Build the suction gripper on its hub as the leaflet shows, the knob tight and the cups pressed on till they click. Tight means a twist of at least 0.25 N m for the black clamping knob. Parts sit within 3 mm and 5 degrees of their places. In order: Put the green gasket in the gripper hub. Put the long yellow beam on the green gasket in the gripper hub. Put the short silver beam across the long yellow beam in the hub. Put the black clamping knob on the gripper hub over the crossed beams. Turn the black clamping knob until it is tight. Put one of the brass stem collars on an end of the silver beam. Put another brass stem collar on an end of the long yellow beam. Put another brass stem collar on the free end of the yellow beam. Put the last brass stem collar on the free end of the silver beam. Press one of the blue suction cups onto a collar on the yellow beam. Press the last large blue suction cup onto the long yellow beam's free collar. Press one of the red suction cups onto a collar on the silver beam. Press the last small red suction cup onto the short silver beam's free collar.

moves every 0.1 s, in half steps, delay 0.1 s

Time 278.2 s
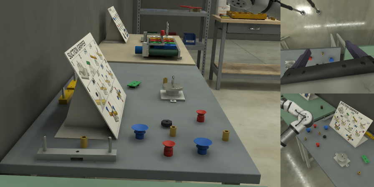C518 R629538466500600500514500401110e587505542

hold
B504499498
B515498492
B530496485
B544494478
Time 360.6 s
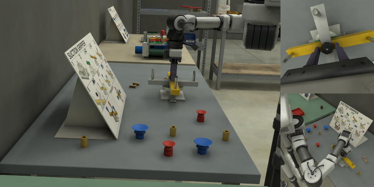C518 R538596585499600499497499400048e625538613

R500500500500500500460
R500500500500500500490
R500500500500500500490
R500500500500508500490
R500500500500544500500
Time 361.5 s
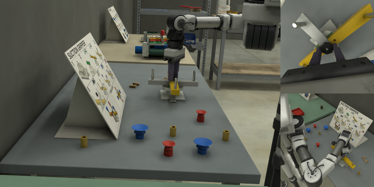C518 R538596585499600500440499420037e625537613

R499500498500608500500
R499500498500608500500
R499500498500610500500
R499500498500610500500
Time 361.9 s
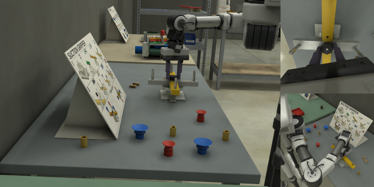C518 R539596585499600500403499476037e625536613

R499500498500610500500
R499500498498610501500
R499500498498608501500
R499500498500608500500
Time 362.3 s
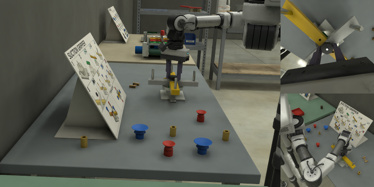C518 R539596585500600501415499553037e625534613

R499500498500610500500
R497500500498610501500
R497500500498610501500
R497500500500610500500
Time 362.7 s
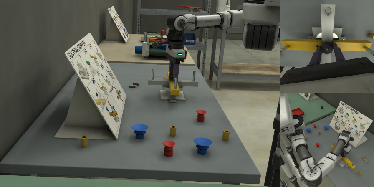C518 R539596585500600501488499599037e625533613

R497500500500610500500
R497500500500610500500
R496500501501610502500
R496500501501608502500
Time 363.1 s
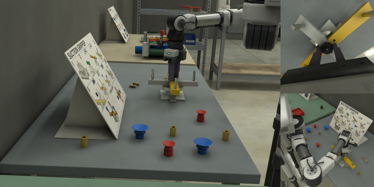C518 R539596584501600500563499578037e624531613

R496500501501608502500
R497500500500610500500
R498500497498604501500
R497500500501568502490
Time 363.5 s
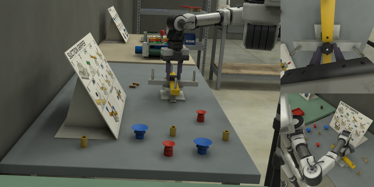C518 R539596584501600500599499511035e624529613

R497500500500528500490
R497500500500506500490
hold
hold
hold
